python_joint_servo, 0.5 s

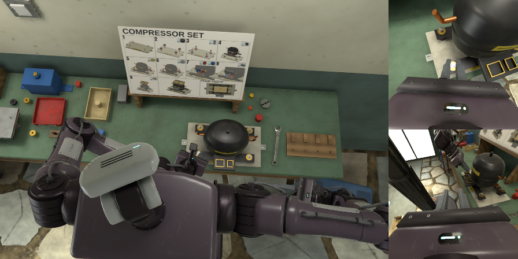R joints 22 110 -97 107 6 67 -157, 174 -368 190, 19 90 -40, 98 -21 0, 24. L joints 49 13 -118 103 11 -73 -91, 328 -103 59, 60 -25 -76, -39 -92 0, 12. Torso joints 882. Base. Camera -10 -103 1339, 32 2 -95, 5 -100 0
right.servo_j([0.376, 1.922, -1.699, 1.867, 0.107, 1.166, -2.747])
right.gripper.move(0.024)
left.servo_j([0.861, 0.231, -2.055, 1.794, 0.188, -1.272, -1.589])
left.gripper.move(0.012)
torso.move(0.882)
base.move(0.000, 0.000, 0.000)

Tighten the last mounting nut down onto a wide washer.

right.servo_j([0.376, 1.923, -1.698, 1.867, 0.107, 1.168, -2.746])
left.servo_j([0.976, 0.347, -2.087, 1.858, 0.052, -0.940, -1.719])
left.gripper.move(0.000)
